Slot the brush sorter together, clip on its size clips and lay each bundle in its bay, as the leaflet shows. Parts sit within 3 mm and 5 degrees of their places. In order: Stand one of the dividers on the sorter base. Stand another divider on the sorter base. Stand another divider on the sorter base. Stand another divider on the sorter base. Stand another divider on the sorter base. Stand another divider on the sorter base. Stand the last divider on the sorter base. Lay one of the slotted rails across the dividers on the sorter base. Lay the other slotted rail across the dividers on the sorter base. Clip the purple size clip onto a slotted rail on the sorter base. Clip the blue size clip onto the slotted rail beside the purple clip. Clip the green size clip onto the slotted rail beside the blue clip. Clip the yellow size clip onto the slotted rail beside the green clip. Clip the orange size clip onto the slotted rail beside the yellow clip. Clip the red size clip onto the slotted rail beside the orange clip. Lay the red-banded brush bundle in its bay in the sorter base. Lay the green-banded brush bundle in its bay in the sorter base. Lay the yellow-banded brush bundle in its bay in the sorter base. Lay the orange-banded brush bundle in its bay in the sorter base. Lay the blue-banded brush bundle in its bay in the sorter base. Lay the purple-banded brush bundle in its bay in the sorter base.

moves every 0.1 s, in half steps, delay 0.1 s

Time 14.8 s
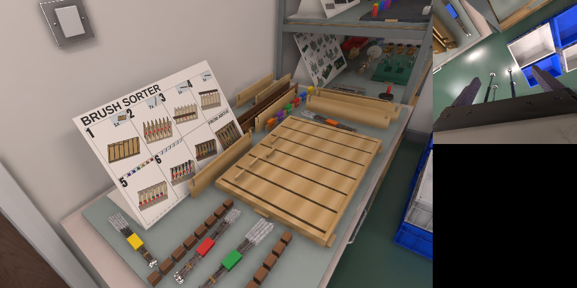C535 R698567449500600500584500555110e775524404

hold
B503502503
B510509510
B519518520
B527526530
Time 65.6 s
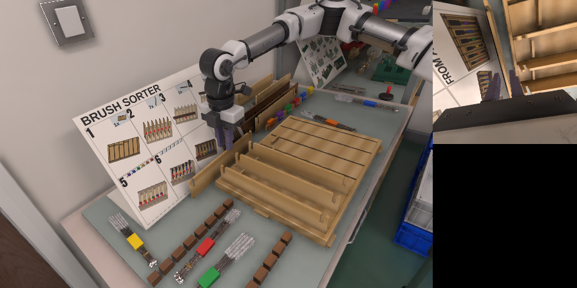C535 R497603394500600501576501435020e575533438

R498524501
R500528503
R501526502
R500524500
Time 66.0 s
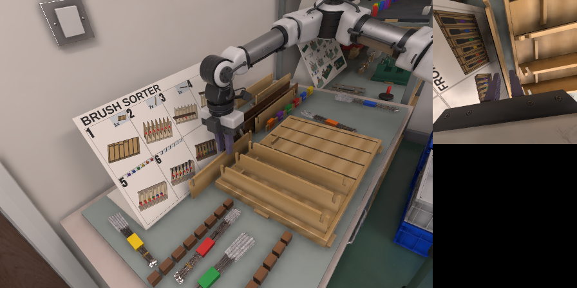C535 R497608394500600501576500435020e575535438

R500520500
R500516500
R500508500
hold
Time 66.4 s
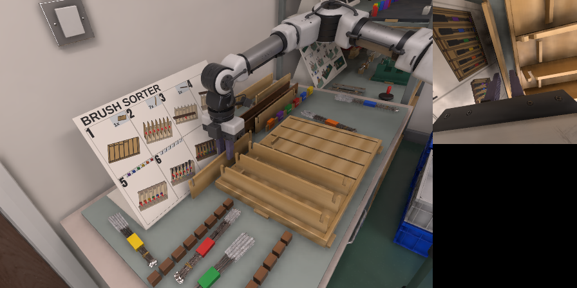C535 R497612394500600501576501435020e574537438

R500500500498500501480
R500500500
hold
hold
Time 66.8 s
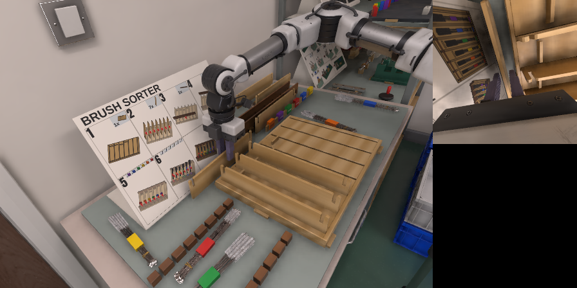C535 R497612394499600500576500435020e574538439

hold
hold
hold
hold
R500484500
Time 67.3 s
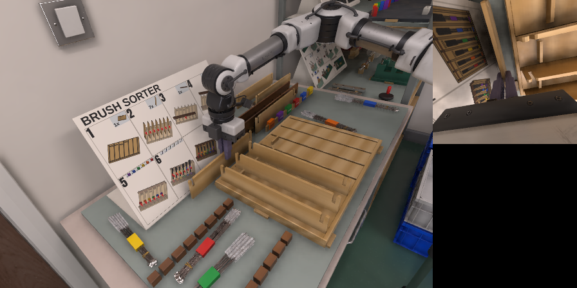C535 R497612394499600500576500435005e574538439

R500468500
R500454500
R500444500
R502432499
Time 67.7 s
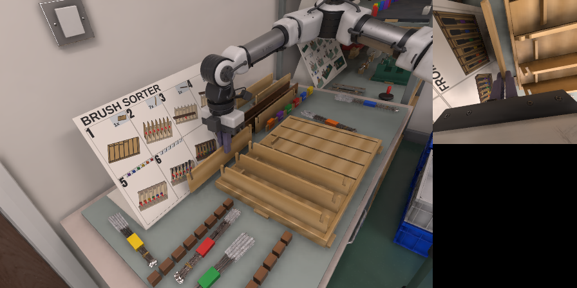C535 R497605394499600500576501435005e575535438

R506426498502498499500
R521430497502494499500
R538444498500488500500
R547468499500478500500
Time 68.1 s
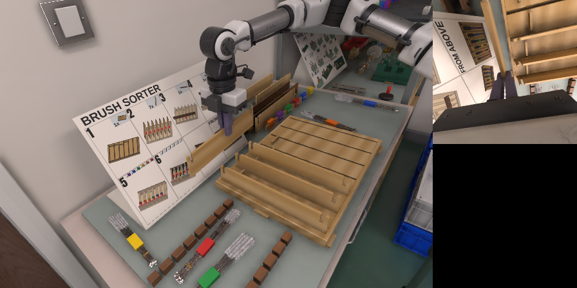C535 R501589394499600501579501438005e580526439

R546490497499470498500
R543500497500466497500
R538502498502464499500
R536500498500464500500
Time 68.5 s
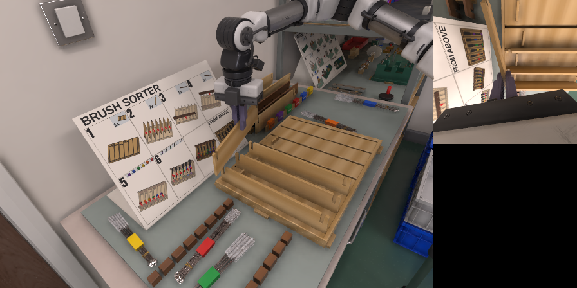C535 R509588393500600501590501456005e585526441

R533500498500464500500
R531500499500466500500
R530500498500466500500
R530500498499464498500
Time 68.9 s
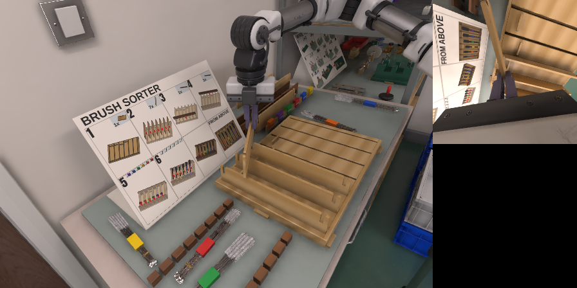C535 R516588393499600501598501481005e590527444

R528498499502464499500
R528500499502464499500
R528500499500464500500
R528500499500466500500
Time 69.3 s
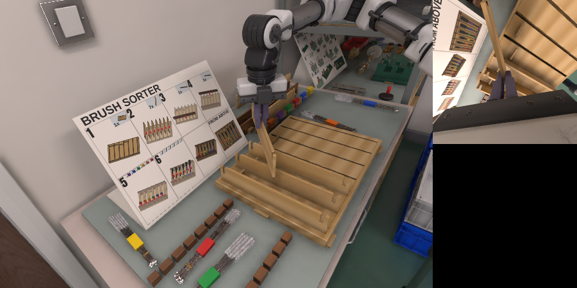C535 R523588393499600501599501511005e596529447

R530500498500466500500
R530500498502464499500
R528500499502464499500
R530500498500466500500
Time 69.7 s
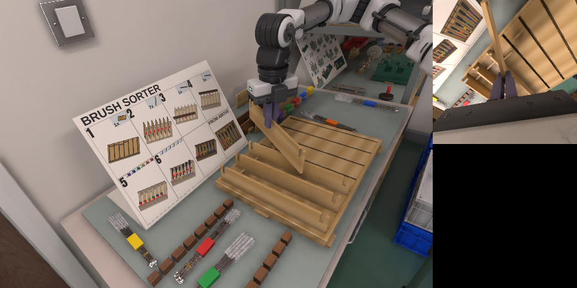C535 R529588392499600502594500534005e599530449

R533500498499466498500
R534500499499464498500
R536500498502464499500
R540500497502464499500
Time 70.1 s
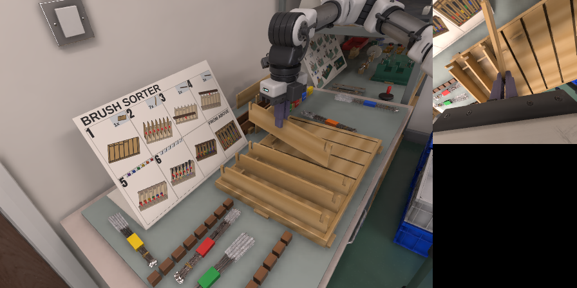C535 R536588392499600501582500557005e604533451

R546502497500466500500
R551514498500474500500
R551526498500484500500
R534542497
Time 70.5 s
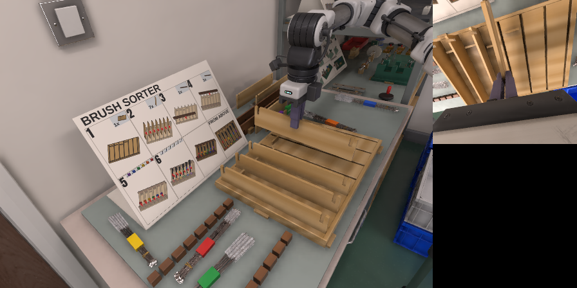C535 R546590391498600501567500574005e611536453

R514552498
R503550500
R500540500
R499530498
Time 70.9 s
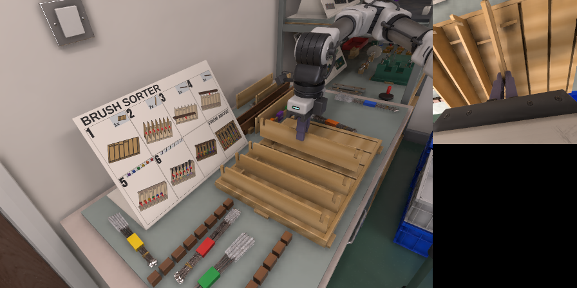C535 R549601391499600501566500575005e614541455

R500520500
R500510500
hold
hold
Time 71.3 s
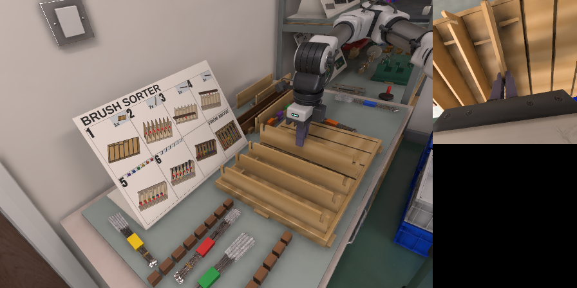C535 R549604391499600501566500575005e613543455

hold
R500502500500498500500
R498504501
R500506500
R500506500
R502506499
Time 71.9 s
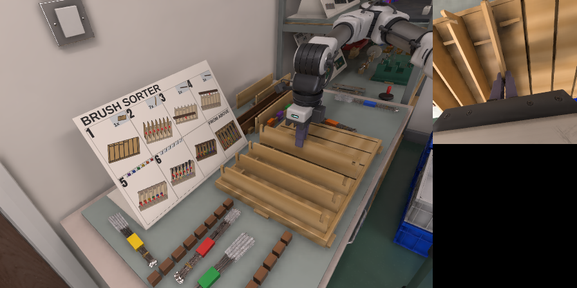C535 R549605391499600501566500575005e613543455

R502504499
R503502497
R503502497
R505502496
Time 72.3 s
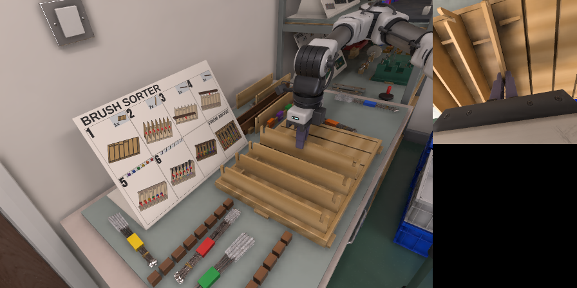C535 R549606391499600501566500575005e613544455

hold
R502500499499500498500
R502502499
R502504499497500497500
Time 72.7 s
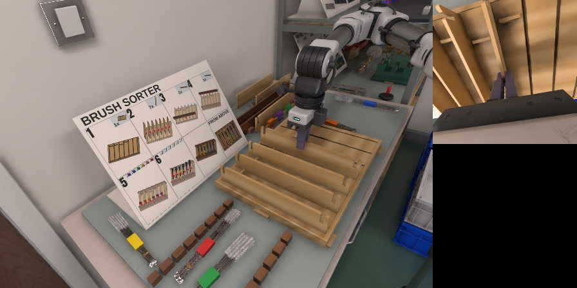C535 R550606391498600501566500575005e613544455

R502506499
R502506499499500496500
R502508499
R502510499
